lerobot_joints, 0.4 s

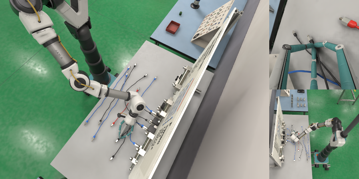R joints 41 17 -71 49 13 -91 -49, 600 -377 11, 4 -73 -68, -3 68 -73, 1, tips 0 -6 198, 7 3 198, -6 3 198. Torso joints 527. Base. Camera 709 -396 1038, -22 33 -92, 81 59 2
{"j1.pos": 41.1, "j2.pos": 16.5, "j3.pos": -71.5, "j4.pos": 49.1, "j5.pos": 12.7, "j6.pos": -91.3, "j7.pos": -48.6, "grip.pos": 0, "thumb_x.pos": 0.0, "thumb_y.pos": -6.4, "thumb_z.pos": 197.9, "index_x.pos": 6.7, "index_y.pos": 2.5, "index_z.pos": 197.8, "middle_x.pos": -5.9, "middle_y.pos": 2.5, "middle_z.pos": 197.8, "t1.pos": 526.6, "forward.pos": 0.0, "left.pos": 0.0, "turn_left.pos": 0.0}

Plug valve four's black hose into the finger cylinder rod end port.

{"j1.pos": 41.1, "j2.pos": 16.5, "j3.pos": -71.5, "j4.pos": 49.0, "j5.pos": 12.7, "j6.pos": -91.3, "j7.pos": -48.6, "grip.pos": 10, "thumb_x.pos": 0.0, "thumb_y.pos": 9.5, "thumb_z.pos": 191.7, "index_x.pos": -15.0, "index_y.pos": -8.7, "index_z.pos": 187.7, "middle_x.pos": 15.1, "middle_y.pos": -8.7, "middle_z.pos": 188.3, "t1.pos": 526.5, "forward.pos": 0.0, "left.pos": 0.0, "turn_left.pos": 0.0}
